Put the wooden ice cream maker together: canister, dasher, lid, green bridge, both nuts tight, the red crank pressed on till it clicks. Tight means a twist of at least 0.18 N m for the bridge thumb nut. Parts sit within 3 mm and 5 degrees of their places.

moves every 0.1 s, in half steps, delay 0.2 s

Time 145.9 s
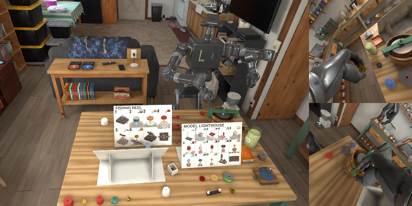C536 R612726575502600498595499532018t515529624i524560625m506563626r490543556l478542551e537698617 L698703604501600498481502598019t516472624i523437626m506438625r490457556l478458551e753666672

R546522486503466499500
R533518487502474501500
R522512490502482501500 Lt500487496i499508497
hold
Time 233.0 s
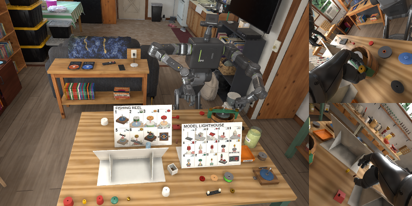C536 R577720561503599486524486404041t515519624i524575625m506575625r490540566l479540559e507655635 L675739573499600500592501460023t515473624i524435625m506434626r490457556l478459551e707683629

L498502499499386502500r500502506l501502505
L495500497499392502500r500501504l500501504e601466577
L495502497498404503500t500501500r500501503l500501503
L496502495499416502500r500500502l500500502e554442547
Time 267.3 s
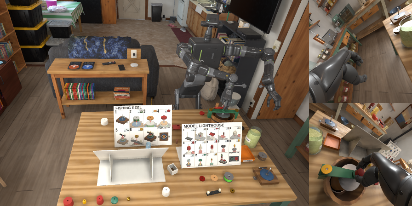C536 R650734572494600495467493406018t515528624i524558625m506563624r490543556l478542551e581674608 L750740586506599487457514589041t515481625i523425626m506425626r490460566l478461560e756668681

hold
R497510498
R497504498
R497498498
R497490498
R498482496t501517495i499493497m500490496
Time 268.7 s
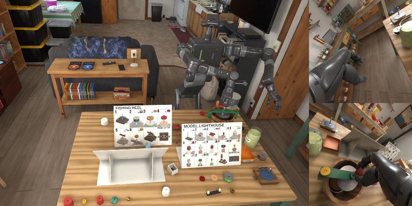C536 R650729572494600495467493406018t515528624i524559625m506563624r490543556l478542551e580671608 L750740586506599487457514589041t515481625i523425626m506425626r490460566l478461560e756668681

hold
hold
R498506496
R498506496
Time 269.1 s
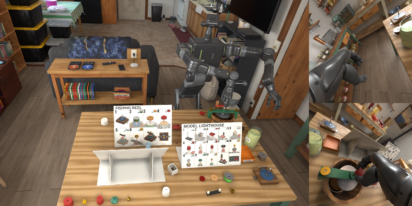C536 R650729572494600495467493406018t515528624i524558625m505563624r490543556l478542551e580671608 L750740586506599487457514589041t515481625i523425626m506425626r490460566l478461560e756668681

hold
hold
R498506496
R498510496
R498514496
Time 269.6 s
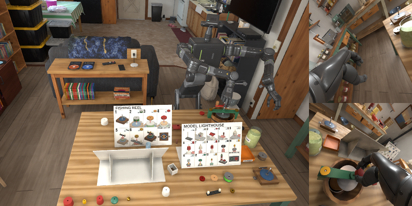C536 R650729572494600495467493406018t515528624i524558625m505563624r490543556l478542551e580671608 L750740586506599487457514589041t515481625i523425626m506425626r490460566l478461560e756668681

R499516497
R499516497
R499516497
R498516496
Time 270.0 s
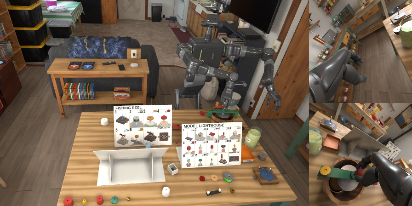C536 R650732572494600495467494406018t515528624i524558625m505563624r490543556l478542551e580672608 L750740586506599487457514589041t515481625i523425626m506425626r490460566l478461560e756668681

R498516496
R498516496
R498518499
R498518499t500516495m500490496
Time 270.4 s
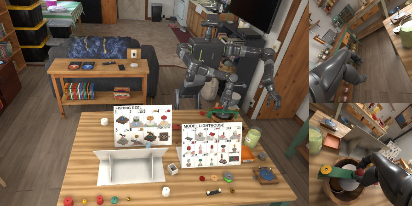C536 R650734572494600495467493406018t515528624i524558625m505563624r490543556l478542551e581674608 L750740586506599487457514589041t515481625i523425626m506425626r490460566l478461560e756668681

R498520499t500518495i498493498
Rt501520494i498492497m500489495
hold
R497518498502500501500
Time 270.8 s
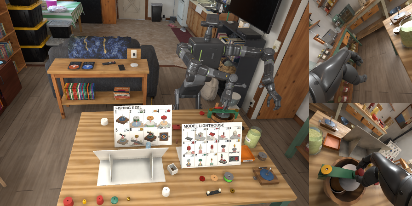C536 R650734572494600495467493406018t515528624i524558625m505563624r490543556l478542551e581674608 L750740586506599487457514589041t515481625i523425626m506425626r490460566l478461560e756668681

Rm500489496
hold
R497516498
R497512498
R497504498
R496496500
R497488498
R498482499t501517495i498493498m500490496e526478504
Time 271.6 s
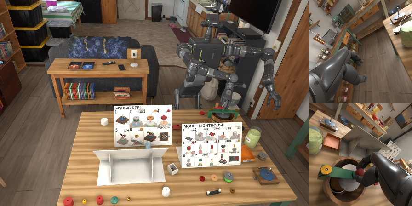C536 R650734572494600495467493406018t515528624i524558625m506563624r490543556l478542551e581674608 L750740586506599487457514589041t515481625i523425626m506425626r490460566l478461560e756668681

R498480499t500514497i499495499m500491497
R498484499
R498490496t501516496i499493498m500490496
Rt501518495i498492497m500489495
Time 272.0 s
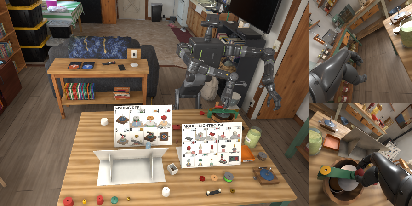C536 R650731572494600495467493406018t514528624i524559625m506564625r490543556l478542551e581672608 L750740586506599487457514589041t515481625i523425626m506425626r490460566l478461560e756668681

Rt501520493i498491496m500488494
R499496497
hold
hold
R499500497
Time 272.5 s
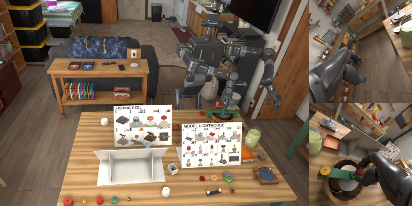C536 R650730572494600495467494406018t515528624i524558625m506564625r490543556l478542551e580671608 L750740586506599487457514589041t515481625i523425626m506425626r490460566l478461560e756668681

R499506497
R499514497
R497522498
R497524498
R498520496t501517495i498494498m500490495
Rt501514497i499495499m500491497
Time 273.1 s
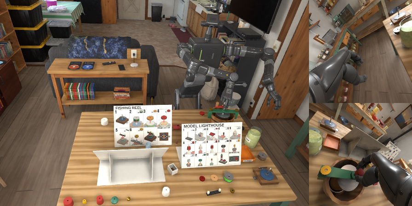C536 R650732572494600495467493406018t514528624i524558625m506563625r490543556l478542551e581673608 L750740586506599487457514589041t515481625i523425626m506425626r490460566l478461560e756668681

Rt501515496m499491496
Rt502517495i499493497m499489495
Rt502519494i498492497m499488495
Rt502520494i498492497
Rt501510498i499496499m500494498
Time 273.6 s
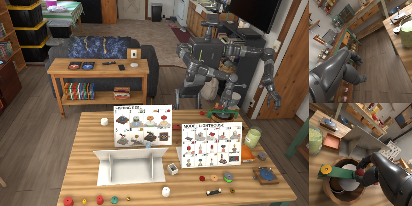C536 R650734572494600495467493406018t514528624i524558625m506564625r490543556l478542551e581674608 L750740586506599487457514589041t515481625i523425626m506425626r490460566l478461560e756668681

Rt500499500i501500500m501500500
Ri500501500m500501500
Rt500499500i500502500m500502500
Rt500498500i500502500m500502500
Rt500497500i500503500m500503500
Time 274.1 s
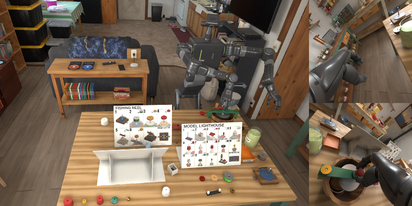C536 R650734572494600495467493406021t514526624i524560625m506565625r490543556l478542551e581674608 L750740586506599487457514589041t515481625i523425626m506425626r490460566l478461560e756668681

R498502496t500492500i500512500m500508500r500500503l501498502
R498498496t500492500i500514500m500509500r500499504l500499503
R498488496t501495500r500498507l501498506
R498476499l500499504
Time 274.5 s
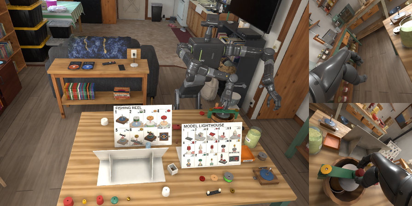C536 R650734572494600495467493406034t514521624i524568625m506571625r490542557l478541552e581674608 L750740586506599487457514589041t515481625i523425626m506425626r490460566l478461560e756668681

R499458497i499502500r500501503
R499438497r500500502l500500502e521458504
R498434496r500500502e520454505
R497444498r500499503e520462505
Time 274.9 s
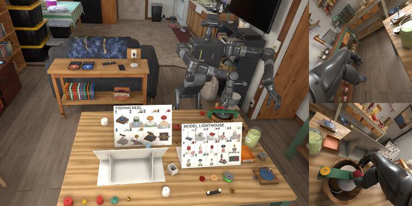C536 R650728572494600495467493406043t515518624i524576625m506576625r490541563l478540557e580672608 L750740586506599487457514589041t515481625i523425626m506425626r490460566l478461560e756668681

R497466498r500499501l501500501e525474506
Rr500499501
hold
Rl500500501
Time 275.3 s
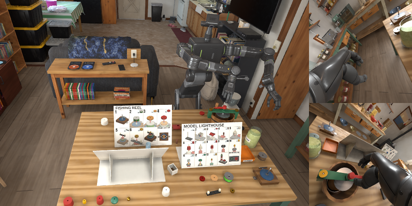C536 R650718572494600495467493406043t515518624i523576625m506576625r490540566l479540559e580665608 L750740586506599487457514589041t515481625i523425626m506425626r490460566l478461560e756668681

hold
hold
hold
R499502497
R499500497
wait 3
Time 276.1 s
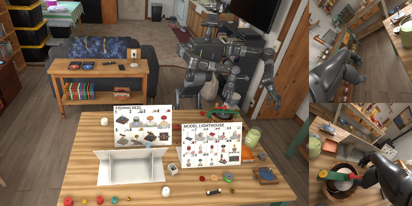C536 R650718572494600495467493406043t515518624i523576625m506576625r490540566l479539560e580665608 L750740586506599487457514589041t515481625i523425626m506425626r490460566l478461560e756668681

R485498502
R470490507
R443478517
R424470524
R407462530e433462502
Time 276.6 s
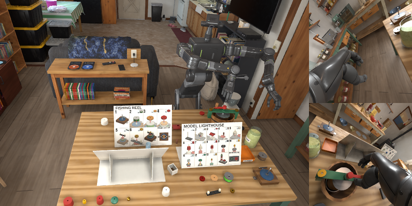C536 R648717573494600495467493406043t515518624i523576625m506576625r490540566l479539560e577664608 L750740586506599487457514589041t515481625i523425626m506425626r490460566l478461560e756668681

R401460532e431440510
R401460532e434434516
R410464529e444428522
R430474523e463444519
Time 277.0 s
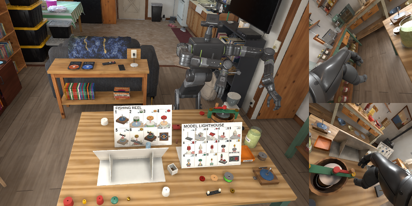C536 R632710579494600495467493406043t515518624i523576625m506576625r490540566l479539560e561658608 L750740586506599487457514589041t515481625i523425626m506425626r490460566l478461560e756668681

R452482513
R475494503
hold
R498502496
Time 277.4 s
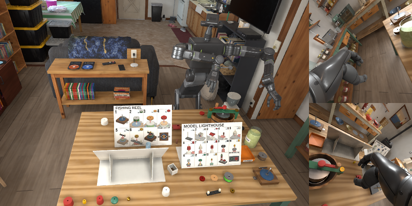C536 R618704584494600495467493406043t515518624i523576625m506576625r490540566l479539560e548649612 L750740586506599487457514589041t515481625i523425626m506425626r490460566l478461560e756667681

hold
hold
hold
hold
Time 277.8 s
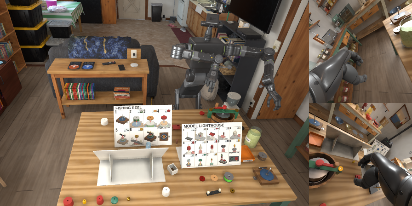C536 R617703584494600495467493406043t515518624i523576625m506576625r490540566l479539560e546649612 L750740586506599487457514589041t515481625i523425626m506425626r490460566l478461560e756668681

hold
hold
hold
hold
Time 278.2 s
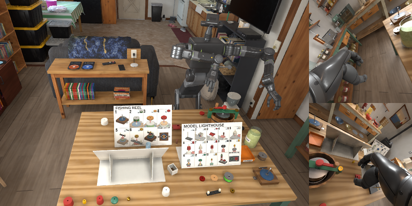C536 R617703584494600495467493406043t515518624i523576625m506576625r490540566l479539560e546649612 L750740586506599487457514589041t515481625i523425626m506425626r490460566l478461560e756668681

hold
hold
hold
hold
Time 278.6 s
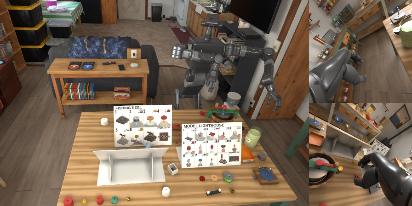C536 R617703584494600495467493406043t515518624i523576625m506576625r490540566l479539560e546649612 L750740586506599487457514589041t515481625i523425626m506425626r490460566l478461560e756668681

done
